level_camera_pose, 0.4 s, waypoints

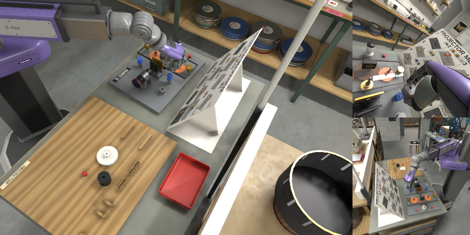R 33 721 733, 0 100 0, 98 0 18, 24, tips 15 27 121, 23 65 123, 6 67 123, -8 28 65, -17 31 57. Base. Camera 842, 5 83 56, 100 -6 0
R508680433500600500598500518024t500500500i500500500m500500500r500500500l500500500 B500500500

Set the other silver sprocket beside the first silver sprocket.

R500687410500600500598500518010t502514496i499494499m501493498r500500499l501500501
